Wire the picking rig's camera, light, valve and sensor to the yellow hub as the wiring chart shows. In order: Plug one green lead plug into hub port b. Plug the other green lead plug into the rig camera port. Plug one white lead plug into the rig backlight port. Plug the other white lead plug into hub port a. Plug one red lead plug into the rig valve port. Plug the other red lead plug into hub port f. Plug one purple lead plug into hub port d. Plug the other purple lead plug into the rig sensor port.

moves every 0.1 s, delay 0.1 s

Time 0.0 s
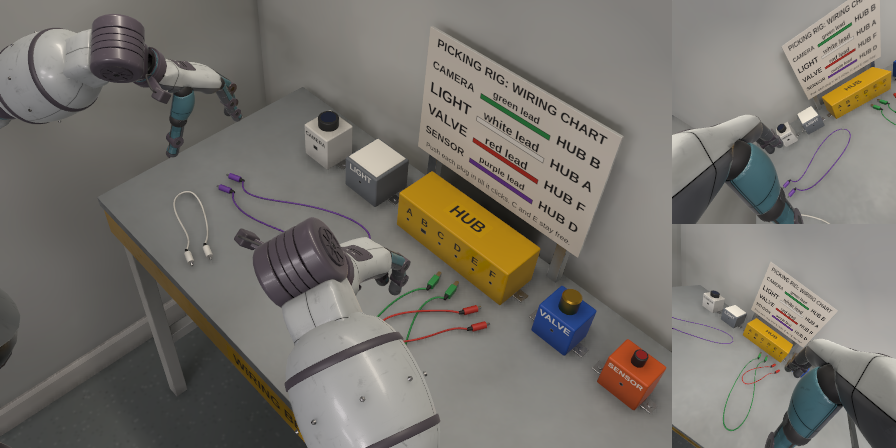C548 R506719408500600500568500573119t521486652i530630654m506630655e527711291 L438725512499600500432500427119t522514652i530370654m506370654e320725510

hold
B504501499
B513505498
B525509495
B537513493
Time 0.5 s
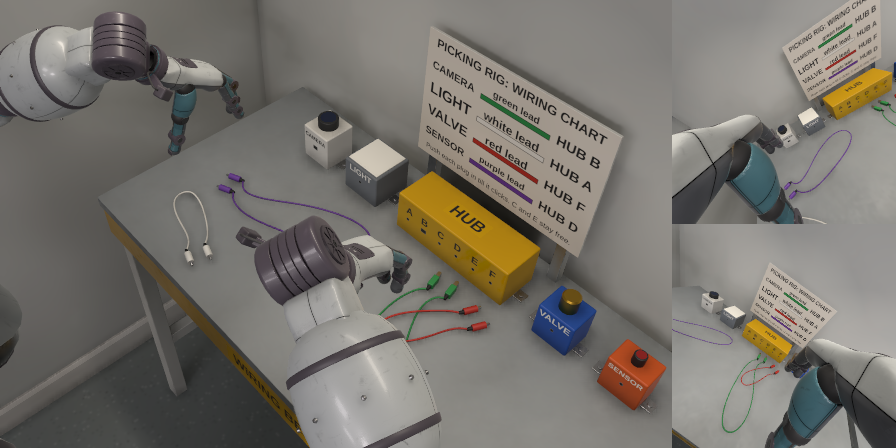C548 R507719410501600500569499573119t521486652i530630654m506630655e528711292 L440724514499600501431500427119t522514652i530370654m506370654e321725512

B548516491
B555519489
B559521488
B559521488
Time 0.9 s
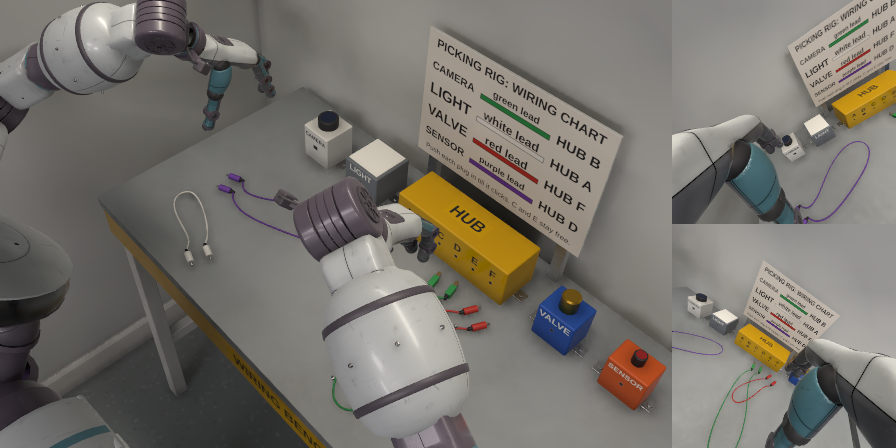C548 R519719427500600500571500571119t521486652i530630654m506630655e535711306 L455725533499600500429500429119t522514652i530370654m506370654e334725531

B557520489
B552518490
B544515492
B534511493
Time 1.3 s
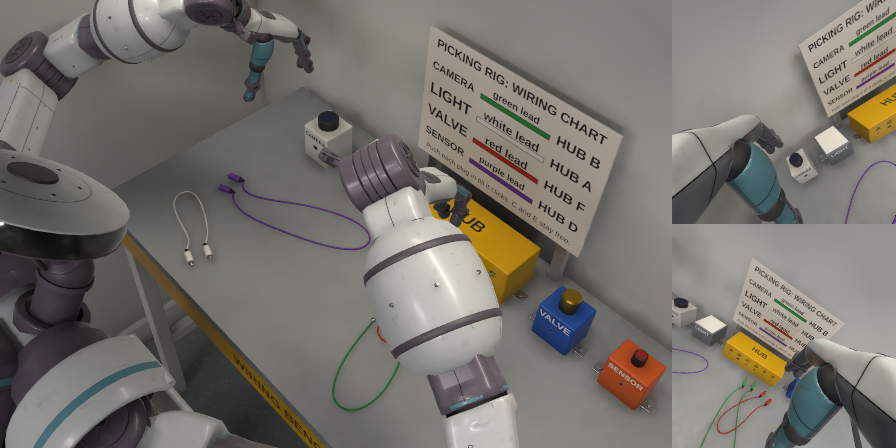C548 R532720445500600499573500568119t521486652i530630654m506630655e545711324 L471725553499600500427499432119t522514652i530370654m506370654e352725556

B522508495
B510504498
hold
hold
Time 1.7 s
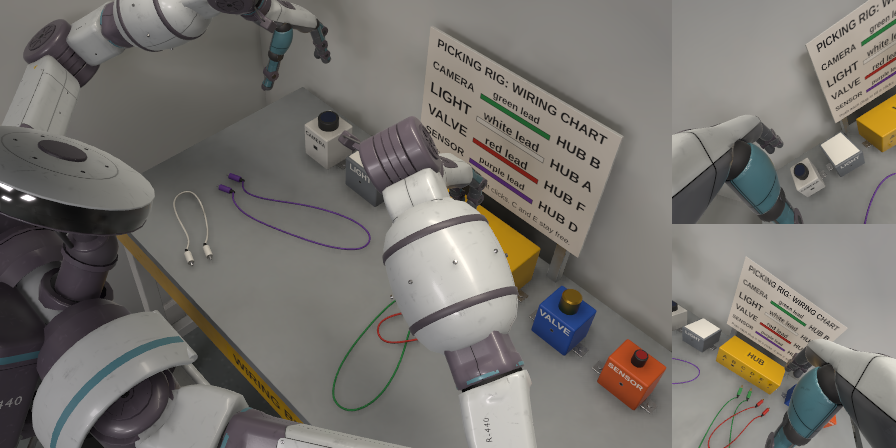C548 R537720451500600499574500568119t521486652i530630654m506630655e549711332 L478725560499600500426499433119t522514652i530370654m506370654e360725566

hold
hold
hold
hold
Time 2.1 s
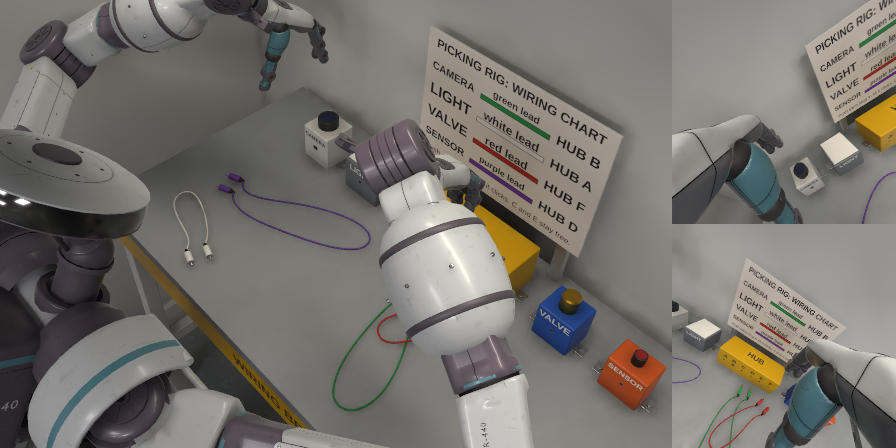C548 R537719450500600500574500568119t521486652i530630654m506630655e549711331 L477725559499600500426500433119t522514652i530370654m506370654e359725566

hold
hold
hold
hold
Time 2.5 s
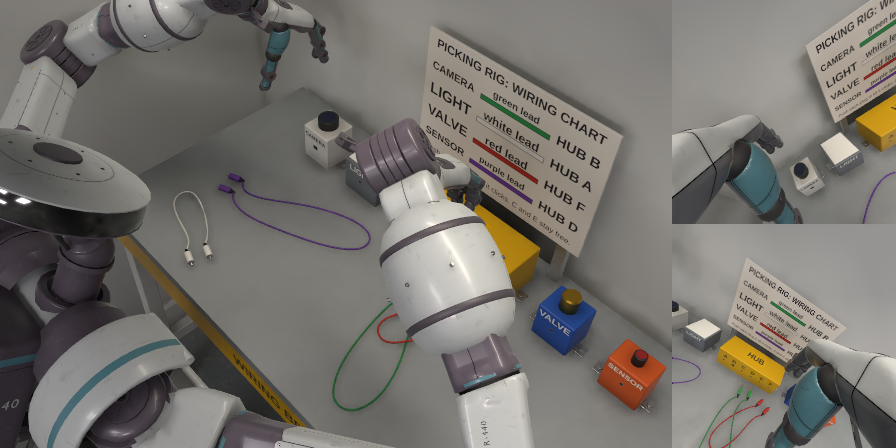C548 R537719450500600500574500568119t521486652i530630654m506630655e549711331 L477725559499600500426500433119t522514652i530370654m506370654e359725566

Ri499500500m500494500
Ri496500500m500465495
Ri494500499m501435470
Ri493500499m502439449
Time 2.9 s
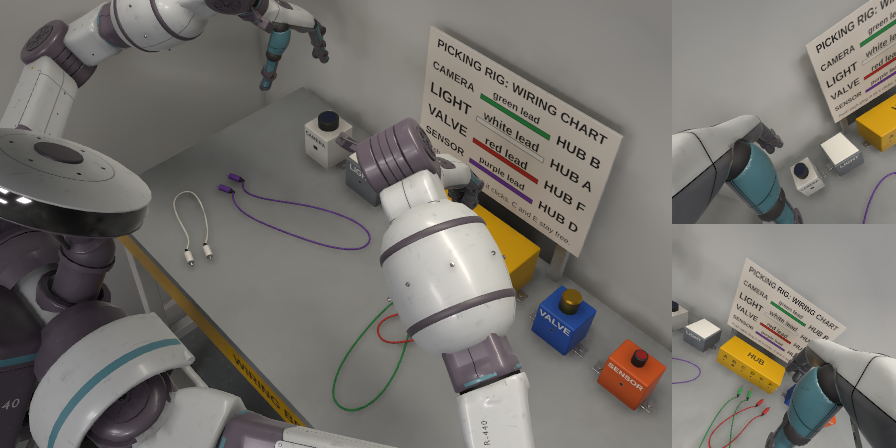C548 R537719450500600500574500568116t521486652i528629654m506617654e549711331 L477725559499600500426500433119t522514652i530370654m506370654e359725566

Rm503466449
Rm502489470
hold
Rm500499496
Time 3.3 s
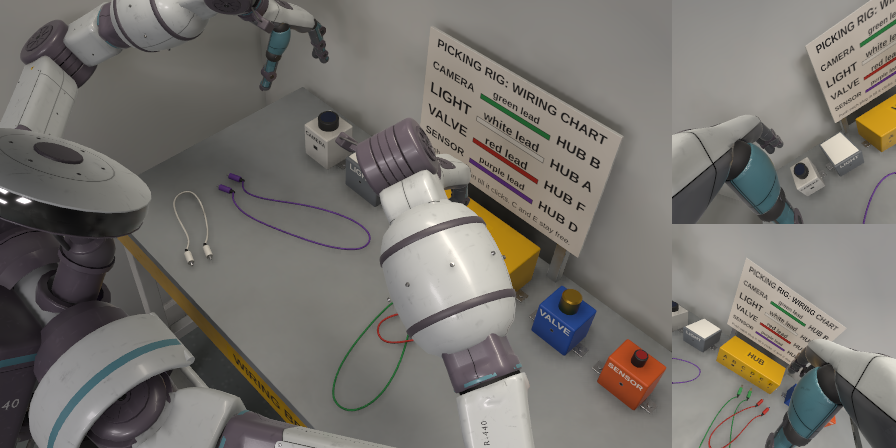C548 R537719450500600500574500568085t521486652i521629653m508555595e549711331 L477725559499600500426500433119t522514652i530370654m506370654e359725566

hold
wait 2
R501506502501504501500t500503501i500490502
R501513505502509501500t500507501i500486502
R502521507504513502500t500509501i500485501
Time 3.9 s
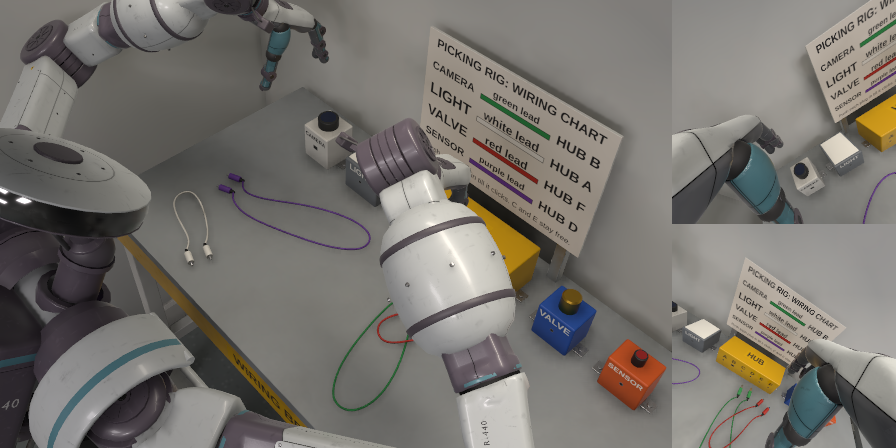C548 R537720451500600500575500566083t521487652i521627653m508554593e549711331 L477725559499600500426500433119t522514652i530370654m506370654e359725566

R502525509505515502500t500510500i500489500
R502529509505517502500t500510500i500490500
R502529510505518501500t500510500i500490500
R502529510506519501500t500511500i500489500
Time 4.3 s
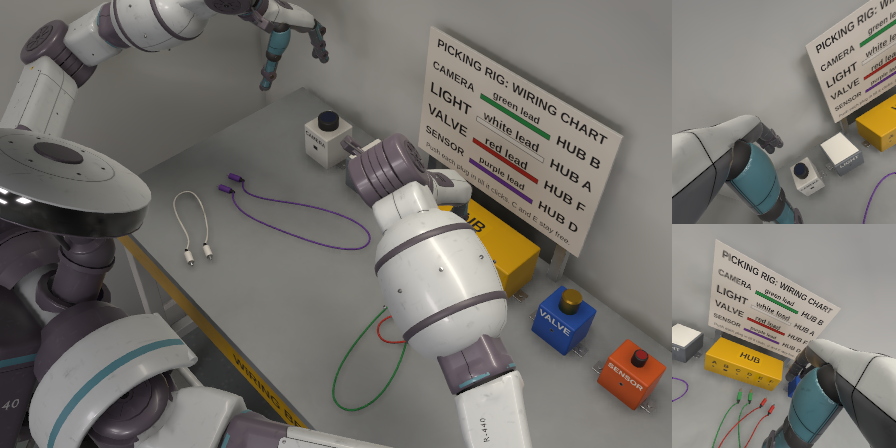C548 R538730455497600507588499548061t522500653i522609654m508554593e550715334 L477725559499600500426500433119t522514652i530370654m506370654e359725566

R502529510506519500500t500511500i500489500
R501529509505519500500t500511500i500489500e505509515
R501530509505518500500t500511500i501490500e504509518
R501529510506518499500t500511500i501489500e504511520
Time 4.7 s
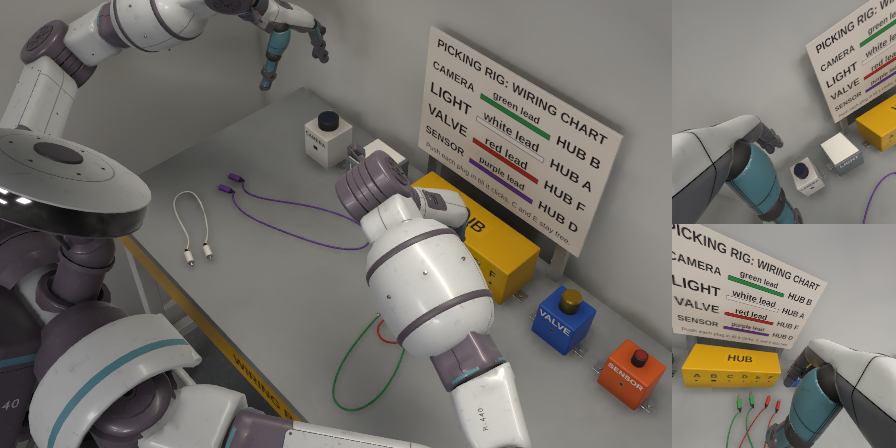C548 R538743459499599516598497521041t522513653i522595654m508554593e552720340 L477725559499600500426500433119t522514652i530370654m506370654e359725566

R501529510506518499500t500510500i501489500e504513522
R501530510506519498500t500510500i501494500e504505523
R501529511505519498500t500510500i501496500e504492524
R500528511505518498500t500510500i500497500e503486526
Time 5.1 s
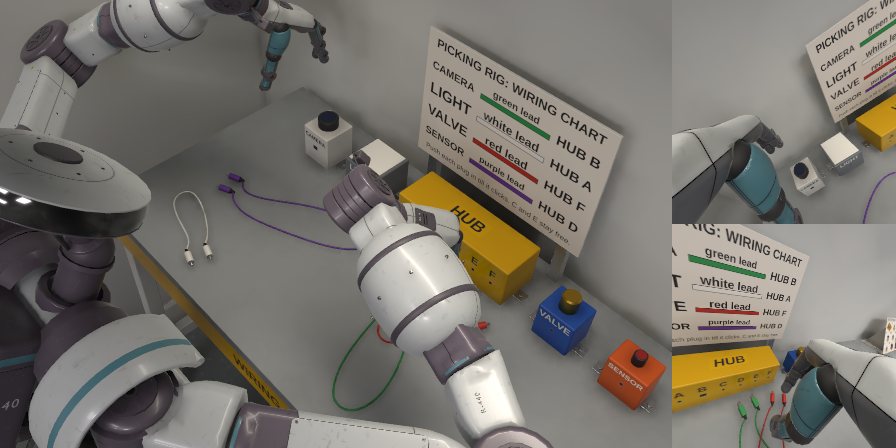C548 R539754463505597524600496497024t521525653i523583655m508554593e554724348 L477725559499600500426500433119t522514652i530370654m506370654e359725566

R500528510505518497500t500501499i500496499e503488528
R500530510505519497500t501510498i502486497m500500497e503488531
R500529511505519497500t500501500i500500501m500500501e502488535
R500528511504518497500t499502501i499504501m500500501e501486536
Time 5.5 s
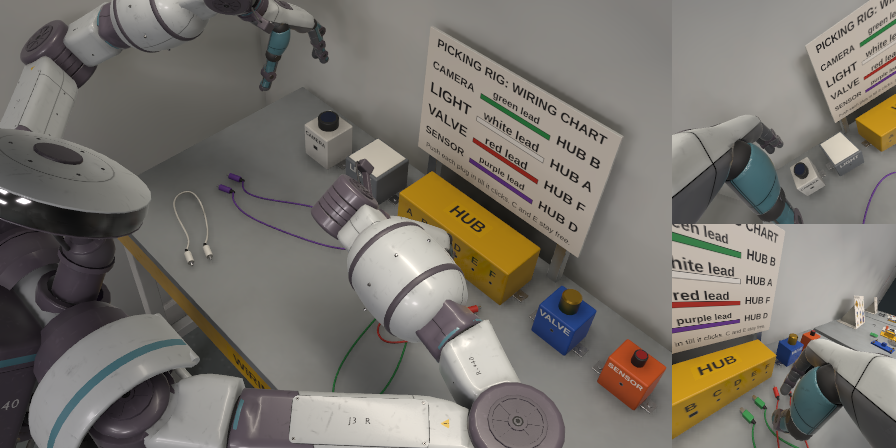C548 R540768468517594530594494466010t522534652i524576654m508554592e555719360 L477725559499600500426500433119t522514652i530370654m506370654e359725566

R500528510503517497500t500504499i500499499m500500501e499488538
R500528511503514497500t500501500i500502500e498485536
R500529511502510498500e497486533
R501525509501505499500i499504501e496486526
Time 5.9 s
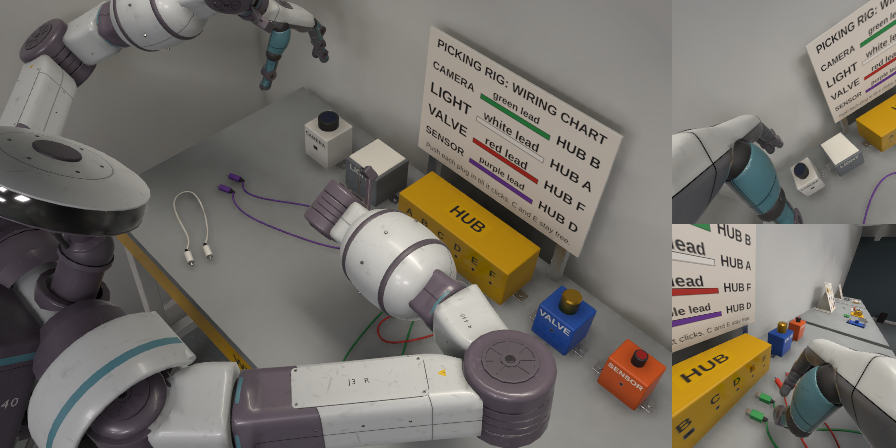C548 R541780473528591530583493444005t522539652i524575654m508554593e555713375 L477725559499600500426500433119t522514652i530370654m506370654e359724566

R502518507e497487518
R501510503e498492508
R500503500499500500500e499498504
Re500500501
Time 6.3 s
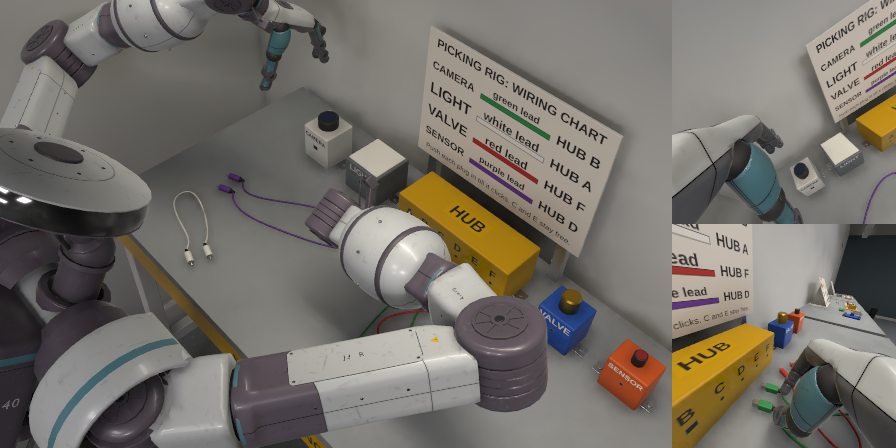C548 R541788476531590530580492440009t522537653i523579654m508554592e554708383 L477725559499600500426500433119t522514652i530370654m506370654e359725566

R500500500500500500500
hold
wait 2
R500500501500499500500e500496499
R501502502500497500500e499493500
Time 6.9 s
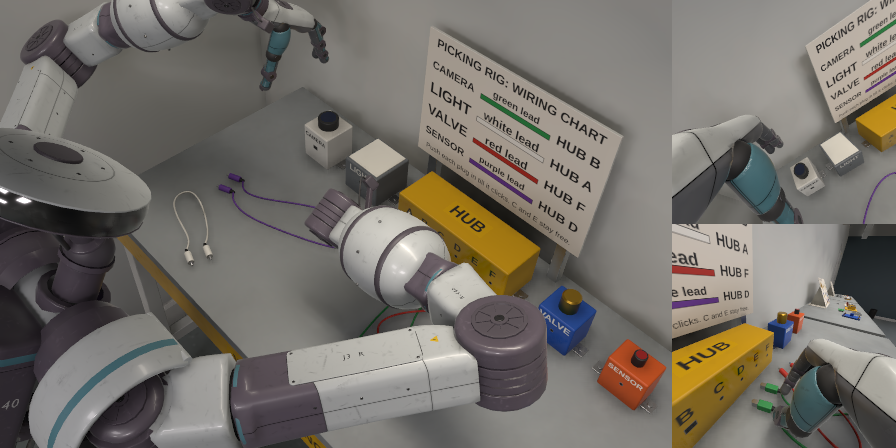C548 R541788476531590529580492440009t522537653i523579654m508554592e554708383 L477725559499600500426500433119t522514652i530370654m506370654e359725566

R502503503500496500500e498489501
R503503503500496500500e498489501
R503503503500496501500e498491500
R503503503500496501500
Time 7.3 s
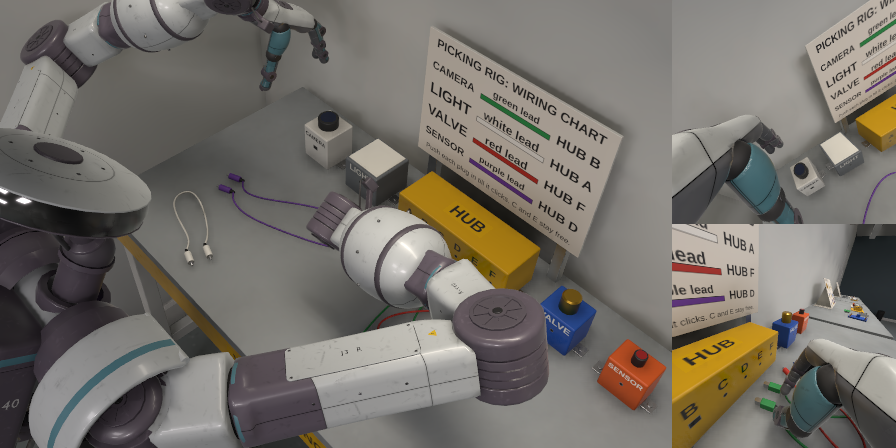C548 R542790477530591530582492444009t522537653i523579654m508554592e553705383 L477725559499600500426499433119t522514652i530370654m506370654e359724566

R503505502500497500500
R503504503
R502504503
R502504503
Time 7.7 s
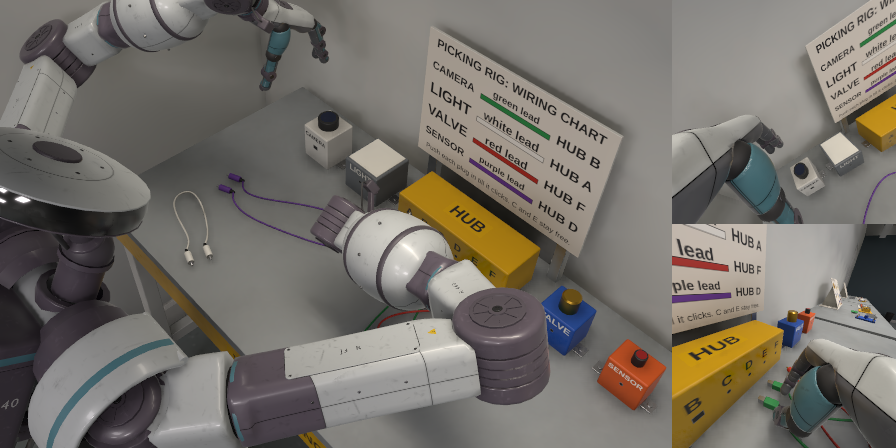C548 R543791478528591532585492447009t522537653i523579654m508554592e553704383 L477725559499600500426500433119t522514652i530370654m506370654e359724566

R502505502
R501505502
R501505501
R501505501
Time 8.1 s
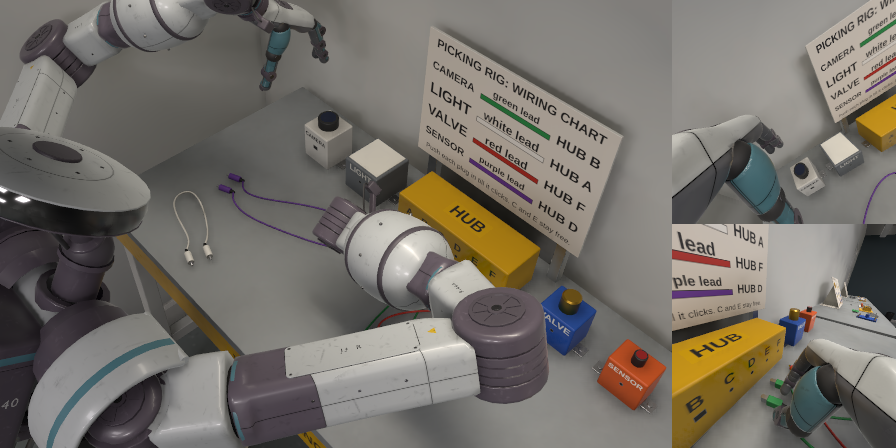C548 R544793479528591532585492447009t522537653i523579654m508554592e553705384 L477725559499600500426500433119t522514652i530370654m506370654e359724566

R500506501
R500506500
R500506500
R500505500
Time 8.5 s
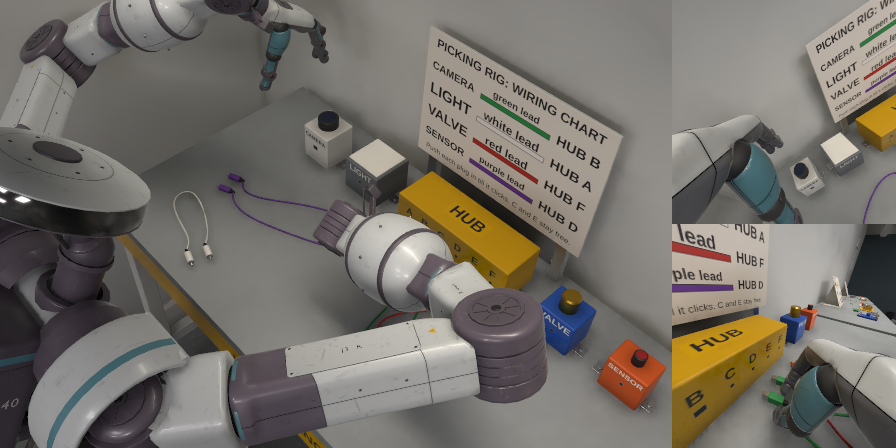C548 R544796479528591532585492447009t522537653i523579654m508554592e553707385 L477725559499600500426500433119t522514652i530370654m506370654e359724566

R500500500
Rt499498501
hold
hold
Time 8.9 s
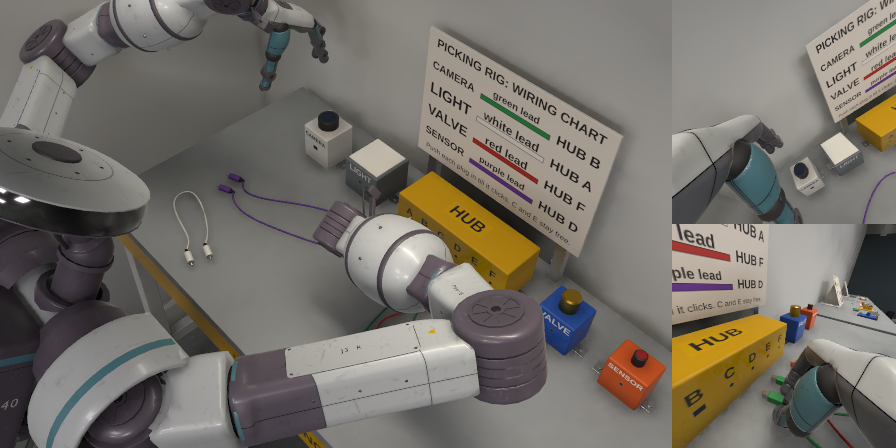C548 R544796479528591532585492447009t522537653i523579654m508554592e553707385 L477725559499600500426500433119t522514652i530370654m506370654e359724566

hold
Rt499499500
Rt499503500i500499500
Rt499505500i500497500
hold
Rt500505500i501496501m500500501
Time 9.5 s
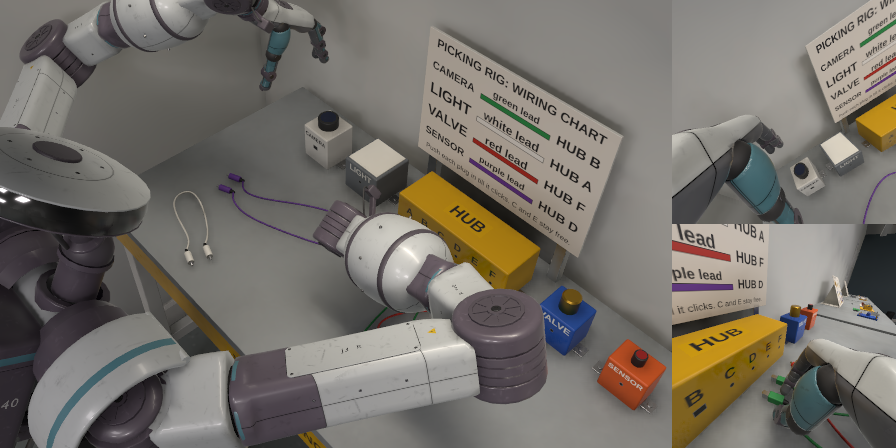C548 R544796479528591532585492447006t522539653i523578655m508554592e553707385 L477725559499600500426500433119t522514652i530370654m506370654e359724566

R501500500t500505500i501496501
Rt500505500i501495500
Rt500502499
R500501500t501507497i501491497m500500497
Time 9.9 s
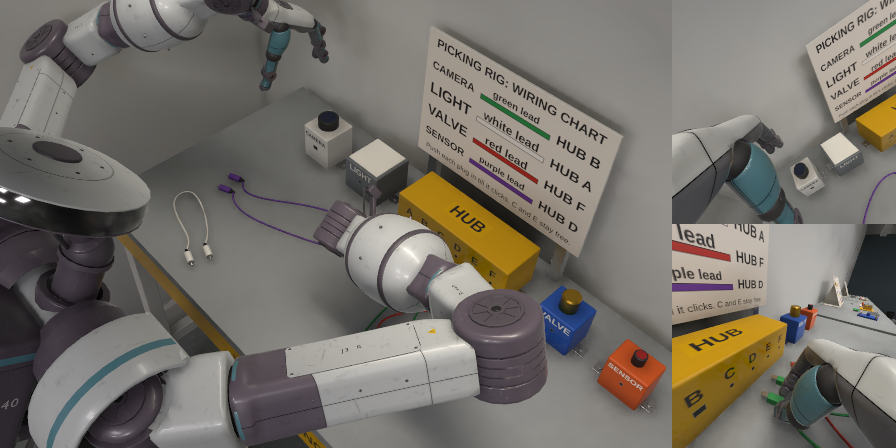C548 R544796479528591532585492447000t522544654i524574656m508554593e553707385 L477725559499600500426500433119t522514652i530370654m506370654e359724566

Rt501513495i502486495m500499496
Rt501515495i502485494m500499496
R500501500t501515495m500500496
Rt502515495i502486495m500500496
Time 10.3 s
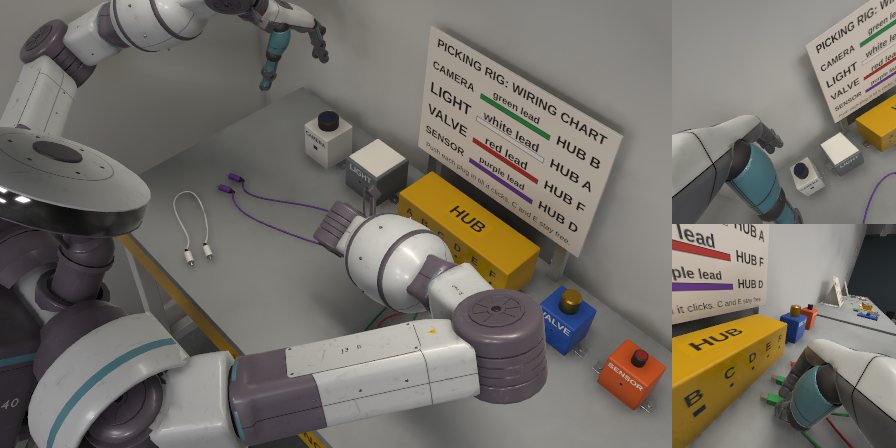C548 R544796479528591532585492447000t521545653i524572655m508554590e553707385 L477725559499600500426500433119t522514652i530370654m506370654e359724566

Rm500500496
Rm500500496
hold
Rm500500496
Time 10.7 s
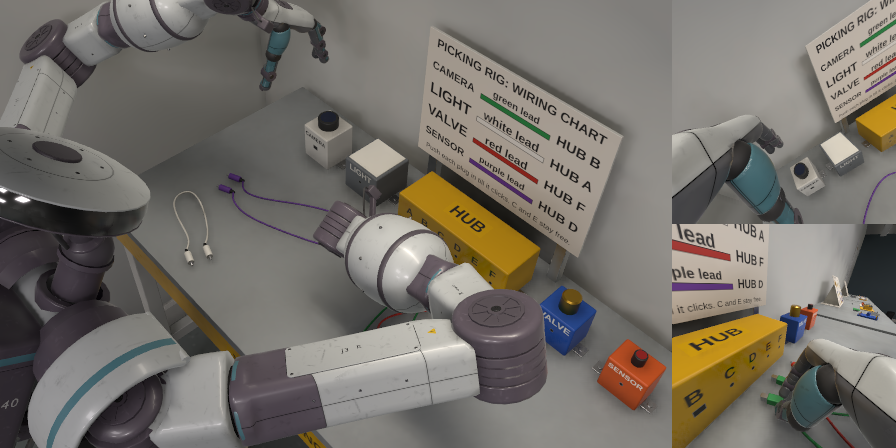C548 R544796479528591532585492447000t521545653i524572655m508554584e553707385 L477725559499600500426500433119t522514652i530370654m506370654e359724566

hold
Rm500501497
hold
hold
